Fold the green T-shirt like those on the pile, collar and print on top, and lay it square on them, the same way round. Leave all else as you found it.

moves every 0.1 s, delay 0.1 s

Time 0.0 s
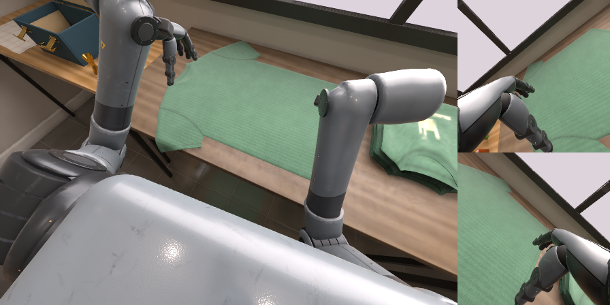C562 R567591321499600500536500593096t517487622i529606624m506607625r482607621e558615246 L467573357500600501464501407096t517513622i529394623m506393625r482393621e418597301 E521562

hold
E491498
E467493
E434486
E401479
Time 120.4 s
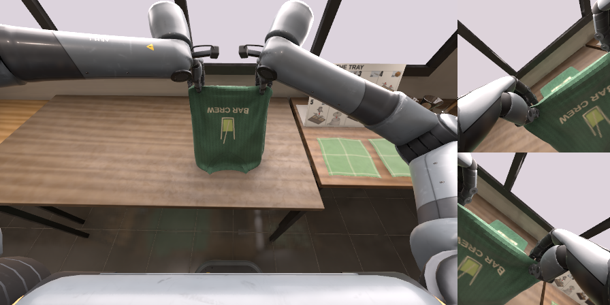C552 R528575377499600501502499600003t513538623i524557624m506558624r487555622e597557299 L475575378499600503498503400001t517455622i525437624m506437625r486441621e403520294 E500552

R501507518 L500507518
R500507518499500500500 L500508517499500500500
R500507517 L500508517
R500508516499500500500 L500507516499500500500
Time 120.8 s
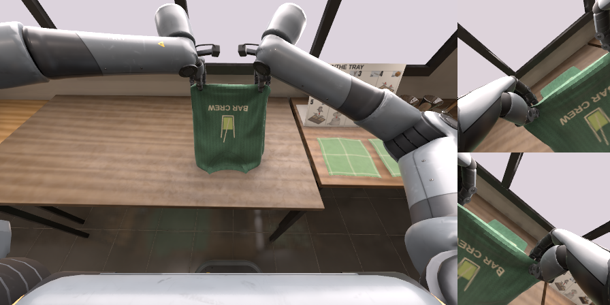C552 R528579385500600499503501600003t513538623i524557624m506558624r487555622e592558302 L475579387499600501498501400001t517455622i525437624m506437625r486441621e409523299 E500552

R501509516499500500500 L501507515
R500508515499500500500 L501507515499500500500
R500507514499500500500 L500507514499500500500
R500507513499500500500 L500507513499500500500
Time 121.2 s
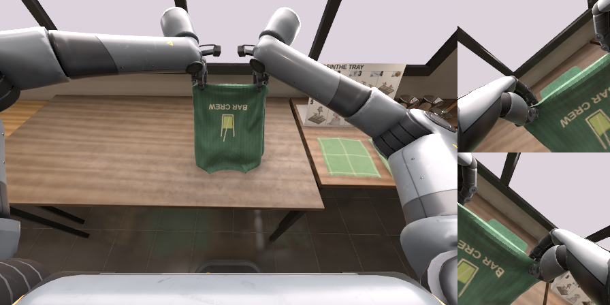C552 R528582391500600497502503600003t513538623i524557624m506558624r487555622e589559304 L475582393499600499498499400001t517455622i525437624m506437625r486441621e412525302 E500552

R501507512499500500500 L500507513499500500500e510501505
R501507510 L500507511e509502505
R501506510499500500500 L500506510499500500500
R500505509 L500506509
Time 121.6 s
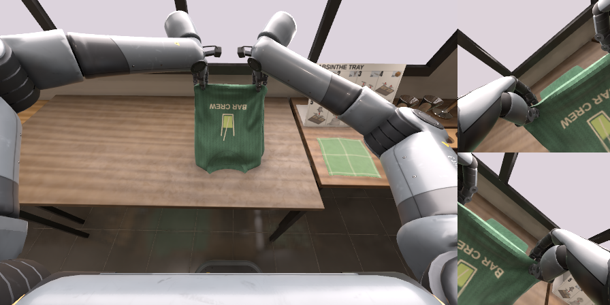C552 R528586397500600495502505600003t513538623i524557624m506558624r487555622e584559306 L476586398499600497498497400001t517455622i525437624m506437625r486441621e418528305 E500552

R500504508 L500505508
R501503505 L499503505500500500500
hold
R500500499
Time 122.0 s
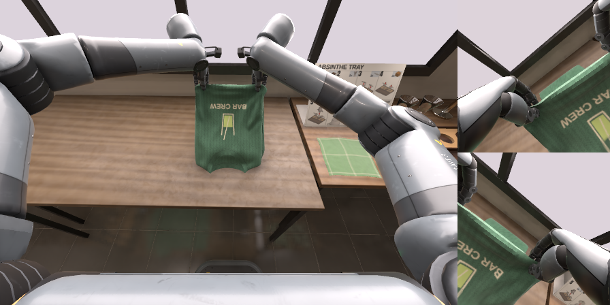C552 R528587399500600495502505600003t513538623i524557624m506558624r487554622e583559306 L476587401500600496497496400001t517455622i525437624m506437625r486441621e420529306 E500552

hold
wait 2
L500499500
R501499500 L501499500
hold
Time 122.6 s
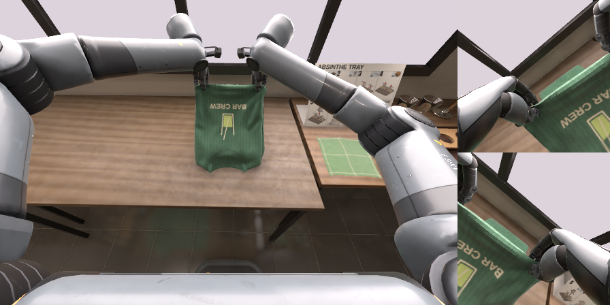C552 R528587399500600495502505600003t513538623i524557624m506558624r487554622e583559306 L476587401499600496498496400001t517455622i525437624m506437625r486441621e420529306 E500552

L500499500
R500500500
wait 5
R500499499 L500500499
R500499498 L500500498 B502500500
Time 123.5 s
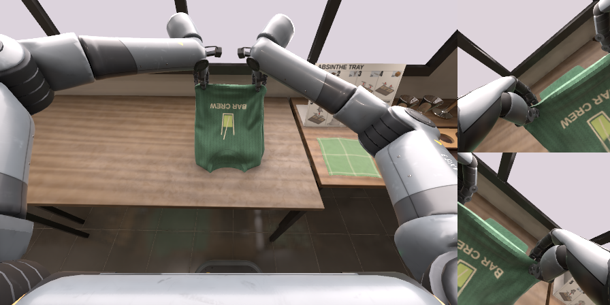C552 R528587399500600495502505600003t513538623i524557624m506558624r487554622e583559306 L476587401499600496498496400001t517455622i525437624m506437625r486441621e420529306 E500552

R500500497 L500499497 B503500500
R501500496 L500500496 B504500500
R501500495 L500500495 B505500500
R500499494 L500500494 B506500500
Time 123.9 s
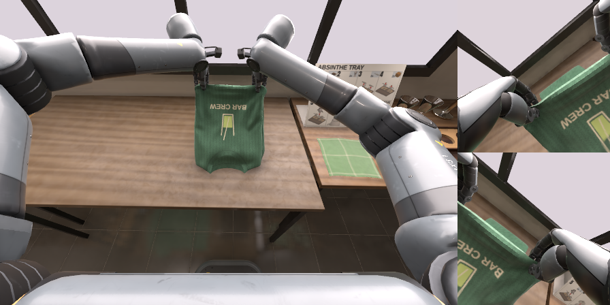C552 R528587398500600495502505600003t513538623i524557624m506558624r487554622e584559306 L476587399499600496498496400001t517455622i525437624m506437625r486441621e418529306 E500552

R500500493 L500499494 B506500500
R500500492499500500500 L500500492 B507500500
R500500491 L500499491 B509500500
R500500491 L500500490 B510500500
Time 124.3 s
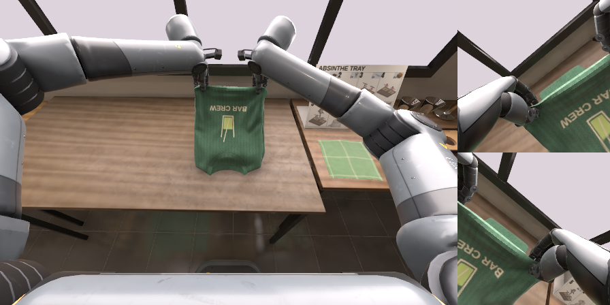C552 R528587395500600495502505600003t513538623i524557624m506558624r487554622e586560305 L476587396499600496498496400001t517455622i525437624m506437625r486441621e416528305 E500552

R500500491 L499500491 B510500500
R500499489 L500500489 B511500500
R500499487 L500499487 B512500500
R500500487e509499495 L500499487 B512500500
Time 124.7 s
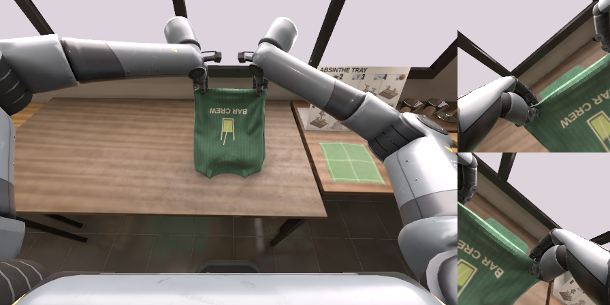C552 R528587390500600495502505600003t513538623i524557624m506558624r487554622e589561304 L476587392499600496498496400001t517455622i525437624m506437625r486441621e413527303 E500552

R500500487 L500500487 B513500500
R500499486 L499500486 B514500500
R501500486 L500500485e493495494 B515500500
R500500485 L500500485e493494493 B515500500
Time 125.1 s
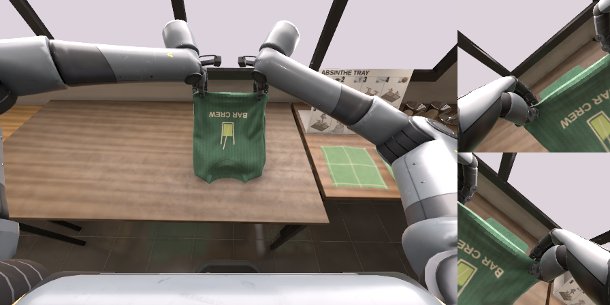C552 R528587385500600495502505600003t513538623i524557624m506558624r487554622e592561302 L476587387499600496498496400001t517455622i525437624m506437625r486441621e410526301 E500552

R500500484 L500500485 B515500500
R500499484 L500499484 B516500500
R500499483 L500499483 B517500500
R500500483 L499500484 B517500500
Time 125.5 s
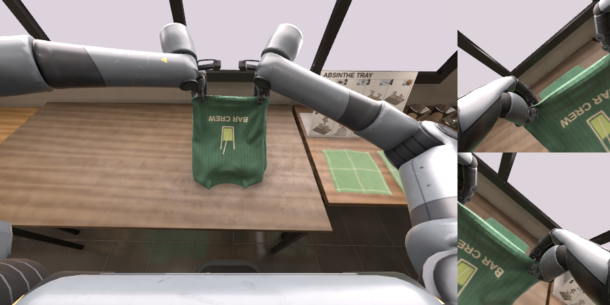C552 R528587378500600495502505600003t513538623i524557624m506558624r487554622e596563299 L476587379500600497498497400001t517455622i525437624m506437625r486441621e406524298 E500552

R500500484 L500500484 B517500500
R500500483 L500499483 B517500500
R500499482 L500499482 B517500500
R500500482 L500500482 B517500500
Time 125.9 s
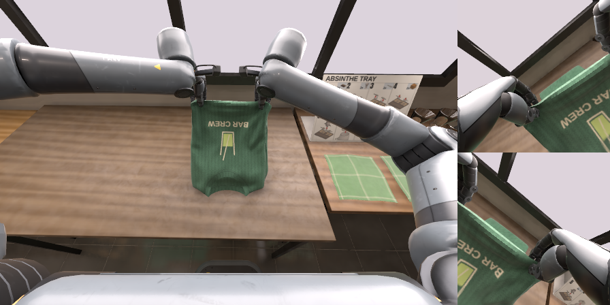C552 R528587370500600495502505600003t513538623i524557624m506558624r487554622e600564296 L476587372500600497498496400001t517455622i525437624m506437625r486441621e402524295 E500552

R500500483 L500500482 B517500500
R500500483 L500500483e494495493 B517500500
R500500483 L500500483 B518500500
R500500483 L500499483 B518500500
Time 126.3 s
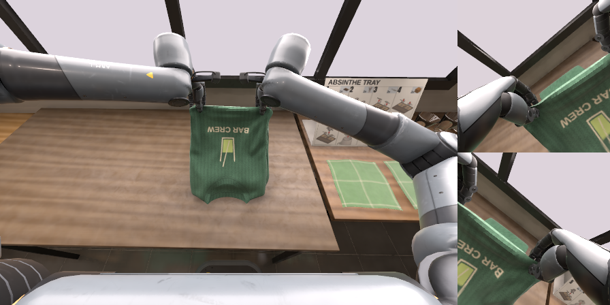C552 R528588363500600495502505600003t513538623i524557624m506558624r487554622e603564294 L476587364500600497498497400001t517455622i525437624m506437625r486441621e399522292 E500552

R500499483e506498495 L500500483 B517500500
R500499483e508496494 L499500484 B516500500
R500500483e507499494 L500500483 B516500500
R500500484 L500500483 B516500500
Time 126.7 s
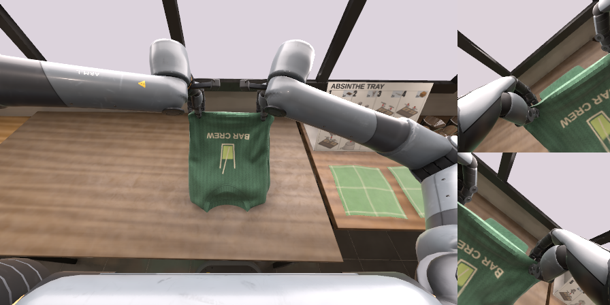C552 R528587355500600495502505600003t513538623i524557624m506558624r487554622e606564291 L476587357499600496498496400001t517455622i525437624m506437625r486441621e397522289 E500552

R500500485 L500500485 B515500499
R500500485 L500500486 B515500499
R500500485 L500500486 B514500500
R500499486 L500499486 B514500500
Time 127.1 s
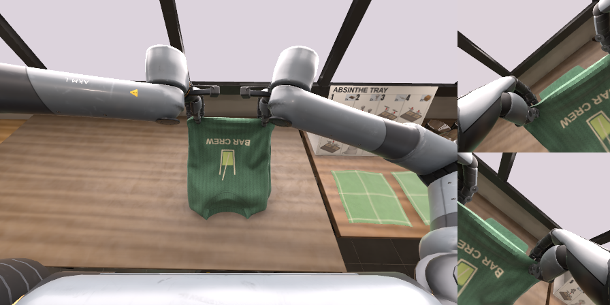C552 R528588350500600495502505600003t513538623i524557624m506558624r487554622e607564289 L476587351500600496498496400001t517455622i525437624m506437625r486441621e395522286 E500552

R500499487 L500499486 B513500500
R500499488 L500499487 B512500500
R500500488 L500500488 B512500500
R501500489 L500500489 B511500500
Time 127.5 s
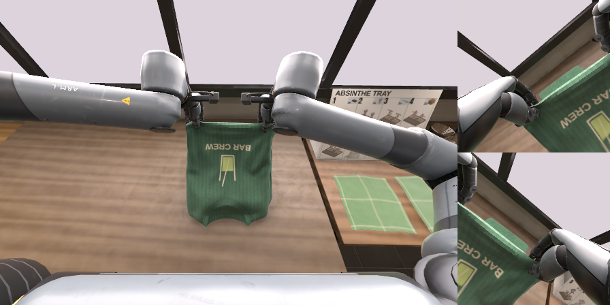C552 R528587343500600495502505600003t513538623i524557624m506558624r487554622e609565287 L476587345500600496498496400001t517455622i525437624m506437625r486441621e393522285 E500552

R500500490 L500500490 B510500500
R500500491 L500500491 B509500500
R500499491 L499500492 B508500500
R500500492 L500500492 B507500500
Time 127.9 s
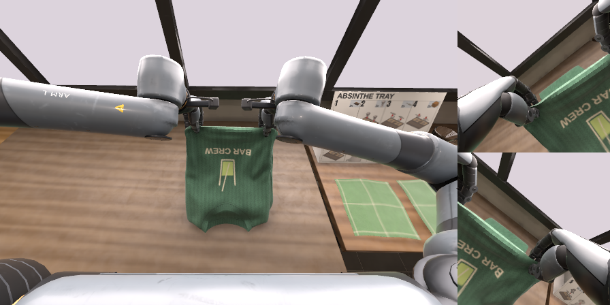C552 R528588340500600495502505600003t513538623i524557624m506558624r487554622e610565285 L476587341500600496498496400001t517455622i525437624m506437625r486441621e392522283 E500552

R500500493 L500500493e499496497 B507500500
R500499495 L500499495 B506500500
R500499496 L500499496 B504500500
R500500496 L500500496 B503500500
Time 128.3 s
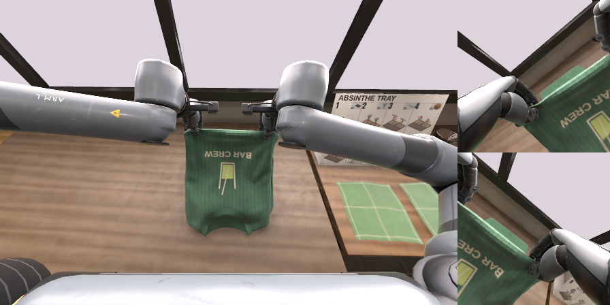C552 R528588337500600494502506600003t513538623i524557624m506558624r487555622e610565285 L476587338499600496498496400001t517455622i525437624m506437625r486441621e392521282 E500552

B502500500
L500499498 B501500500
hold
hold
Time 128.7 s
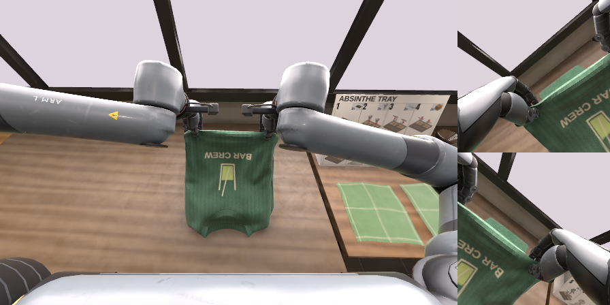C552 R528588336500600494502506600003t513538623i524557624m506558624r487554622e611565284 L476587337499600496498496400001t517455622i525437624m506437625r486441621e391521281 E500552

hold
hold
R500503503499500500500 L500503503499500500500
R500506507 L500505507
R500507510498500500500 L500507510498500500500
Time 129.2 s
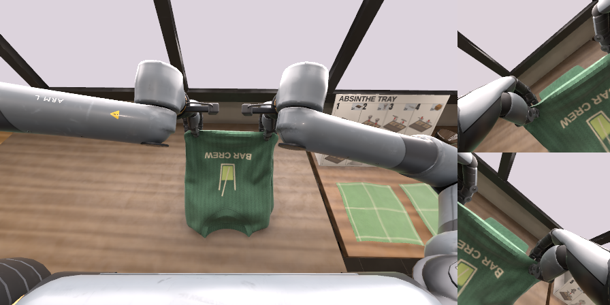C552 R528589337500600494502506600003t513538623i524557624m506558624r487555622e610565285 L476588338499600495498495400001t517455622i525437624m506437625r486441621e392521282 E500552

R500508512 L500508511498500500500
R500509512498500501500 L500509512497500500500
R500509513497500501500 L500509513497500500500
R501509514497501500500 L500510513497500500500
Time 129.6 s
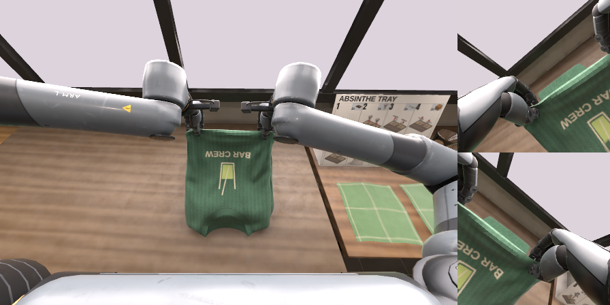C552 R528593342499599490502510599003t513538623i524556624m506558624r487554622e609567286 L476592343499600491498491400001t517455622i525437624m506437625r486441621e394523286 E500552

R501510514497500500500t507528488 L499511514497500500500
R500512515497500500500 L499511515497500500500
R500513516497500500500 L500511515497500500500
R501513516497500500500i499484494 L500512515497500500500
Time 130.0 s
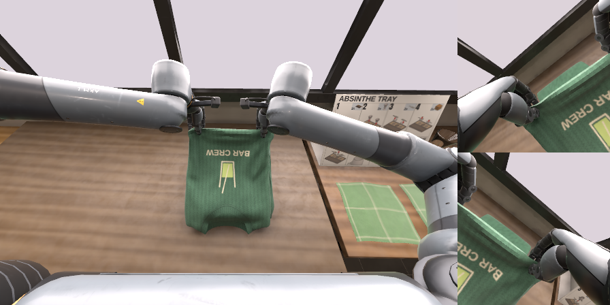C552 R528598349499599485502515599003t513538623i524556624m506558624r487555622e606568288 L476597350499599486498486401001t517455622i525437624m506437625r486441621e397525290 E500552

R501513516497500500500 L500513515497500500500
R501514517496500500500m500491496 L500514516497500500500e509503510
R500514517496500500500 L500514516497500500500
R500514517497501500500r500496499 L500513516496500500500
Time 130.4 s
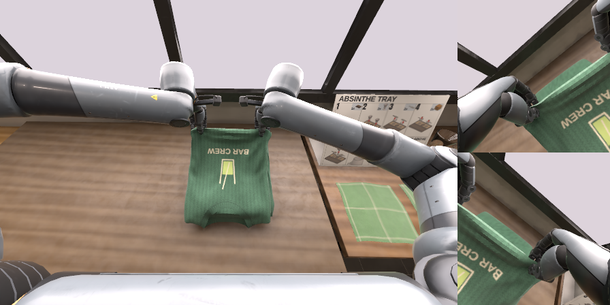C552 R528603355499598480502520598003t513537623i524556625m506558624r487555622e604570290 L476602356499598482498482402001t517455622i525437624m506437625r486441621e400527293 E500552

R500514516496500500500 L500515516496500500500
R500515516496500501500 L500514517496500500500
R500515515496500501500 L500515516496500500500
R500515515496500500500 L500514516496500500500
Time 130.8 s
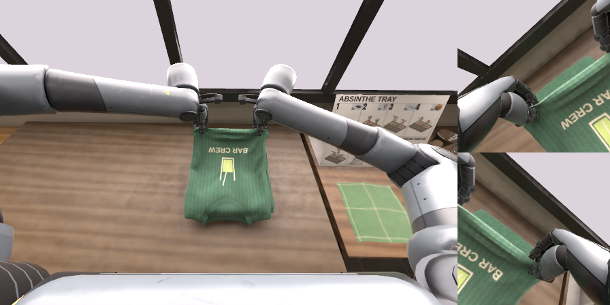C552 R528611362499596473502527596003t513537623i524556625m506557624r487554622e598572294 L476609363499597474498474403001t517455622i525437624m506437625r486441621e406531299 E500552

R500515515497500500500 L501515516497500500500
R500515515497500500500t507529487 L501515515497500500500
R501514515496500500500 L500515514497500500500
R501514514497500500500r500494497 L500513515497500500500
